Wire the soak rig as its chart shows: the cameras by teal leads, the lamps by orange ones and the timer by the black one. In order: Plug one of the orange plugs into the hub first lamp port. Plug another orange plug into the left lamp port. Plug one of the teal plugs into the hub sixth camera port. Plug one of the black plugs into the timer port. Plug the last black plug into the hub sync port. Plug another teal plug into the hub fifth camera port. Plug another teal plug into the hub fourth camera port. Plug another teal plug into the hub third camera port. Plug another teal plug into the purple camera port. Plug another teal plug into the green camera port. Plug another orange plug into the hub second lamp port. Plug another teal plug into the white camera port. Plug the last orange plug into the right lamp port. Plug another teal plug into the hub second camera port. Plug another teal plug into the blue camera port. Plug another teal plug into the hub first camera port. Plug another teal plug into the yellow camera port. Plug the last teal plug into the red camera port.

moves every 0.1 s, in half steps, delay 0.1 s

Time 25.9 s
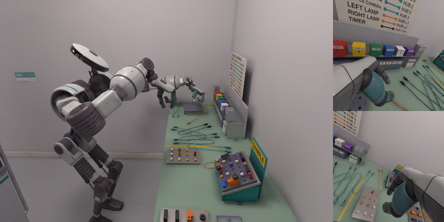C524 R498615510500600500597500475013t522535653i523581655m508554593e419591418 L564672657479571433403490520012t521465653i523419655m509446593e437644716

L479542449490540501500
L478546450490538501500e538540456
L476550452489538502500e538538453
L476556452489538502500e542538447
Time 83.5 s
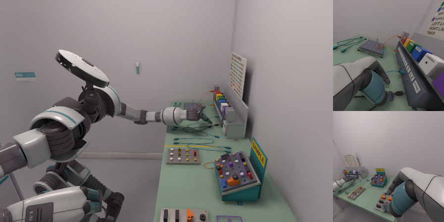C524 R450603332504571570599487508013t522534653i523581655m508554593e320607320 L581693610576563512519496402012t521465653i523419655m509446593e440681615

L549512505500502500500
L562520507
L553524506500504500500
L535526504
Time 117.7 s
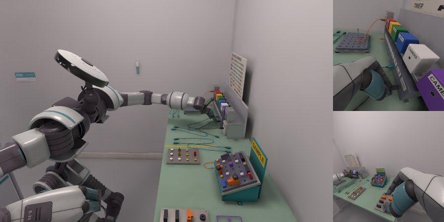C524 R449603332504571570599487508013t522534653i523581655m508554593e320607319 L595693613560578482499479402000t518452653i524431656m509446581e452643628

hold
Lm500500503
L517502493m500501503e512498495
L516502488m500501503
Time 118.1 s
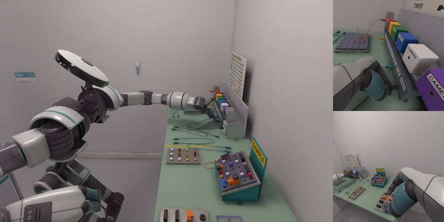C524 R449603332504571570599487508013t522534653i523581655m508554593e320607320 L595693613560578483499479402000t518452653i524430656m509445583e452643628

L515500487i502511497
L511502488t506491498i502512497
L511504491t506490498i502514496
L510506494i502515496m500499499
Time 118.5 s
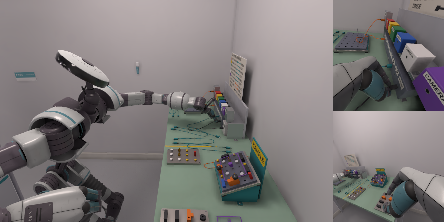C524 R449603332504571570599487508013t522534653i523581655m508554593e320607320 L596692611560578482499479402000t516452653i524428656m509446585e453643628

L510508496t507489497i503516495m500499498
L511506498t507488497i503517495
L511502498t507486496i503517494m500500498
L512500495
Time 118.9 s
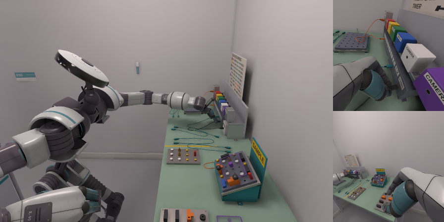C524 R449603332504571570599487508013t522534653i523581655m508554593e320607319 L596692612560578482498479402000t515453653i524430656m509445583e453643628

Lt507484495i503519493m500500497
L511504491
L511506491
hold
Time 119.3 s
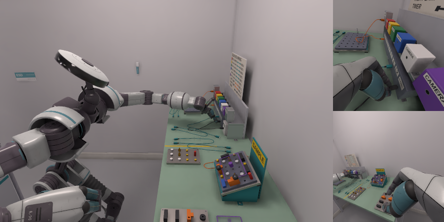C524 R449603332504571570599487508013t522534653i523581655m508554593e320607319 L596692612560578482499479402000t515452653i524429656m509445580e453643628

Lm500499499
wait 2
L506502498t508486496i503517494
L502500499t507495499i501508497m500502505
L502500499t506505500i500498498m500502509
Lt506508500i500494499m500500508
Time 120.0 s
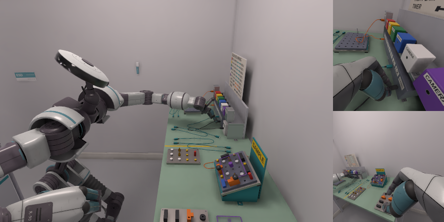C524 R449603332504571570599487508013t522534653i523581655m508554593e320607320 L596692612560578482498479402000t515452653i524429656m509444579e453643628

Lt506508500i499494499m500500505
L502502499t505507500i499494499m500500503
L494504502t501503500i499498500m500500503
L487506503t500498500i500501500m500500504
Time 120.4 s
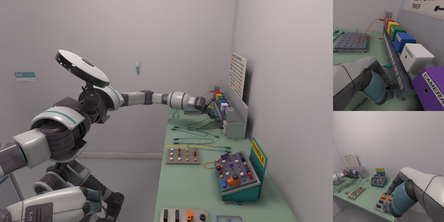C524 R450604332504571570599487508013t522534653i523581655m508554593e320607320 L596692611560578482498479402006t522461653i524423654m509445589e453643628

L487506503t499495501
L491504502t499495500i500504500
Lt499495500i500504500
Lt500495500
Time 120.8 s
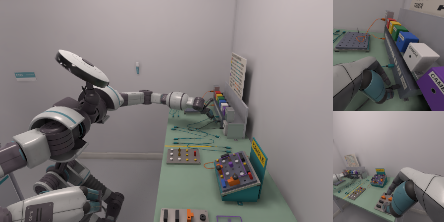C524 R450603332504571570599487508013t522534653i523581655m508554593e320607320 L594693612560578482498479402003t522459654i524424655m509446592e451642629

Li500504500
Lt500496500i500504500
Lt500495499i500504500
Lt500500499i501505500
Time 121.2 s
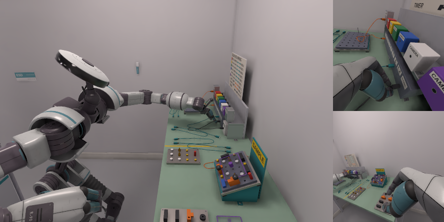C524 R450603332504571570599487508013t522534653i523581655m508554593e320607320 L594693612560578482498479402000t521454654i524429655m509446593e451642629

Lt500497499i500502499
L503500500t501493498i501506498m500500498
L506498500t501488497i501509497m500501496
L509498498t501488497i502510497
